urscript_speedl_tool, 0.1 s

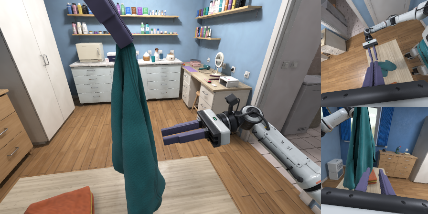R 18 281 357, -98 18 -12, -12 1 99, 31. L -61 8 269, 47 85 25, 4 26 -96, 2. Base. Head -8 27. Camera 1399, 0 45 89, 100 0 0

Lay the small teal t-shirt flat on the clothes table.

speedl(in_tool([0.010, 0.022, 0.048, 0.03, 0.04, -0.10]), a=5) # right
rq_move(188) # right
speedl(in_tool([0.000, 0.000, 0.000, 0.00, 0.00, 0.00]), a=5) # left
rq_move(247) # left
set_base([0.000, 0.000, 0.00])
set_head([0.00, 0.00])
